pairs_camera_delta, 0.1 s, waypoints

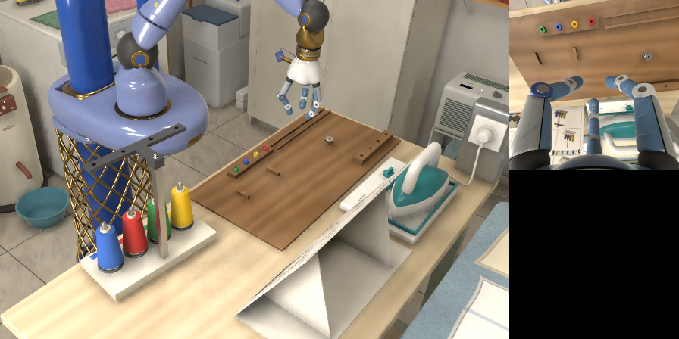R 119 -157 1433, -7 79 60, 97 -10 24, 39, tips 0 -28 147, 24 14 147, -24 14 147. Base. Camera 916, 4 -80 -59

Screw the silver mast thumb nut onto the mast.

position x=+58 y=-14 z=+89 rotation rx=-0.5 ry=+0.4 rz=-1.3 grip=+1 thumb thumb_x=+0 thumb_y=+0 thumb_z=+1 index index_x=+0 index_y=+0 index_z=+0 middle middle_x=+0 middle_y=+0 middle_z=+0 | base forward=+0 left=-1 turn_left=+0.0
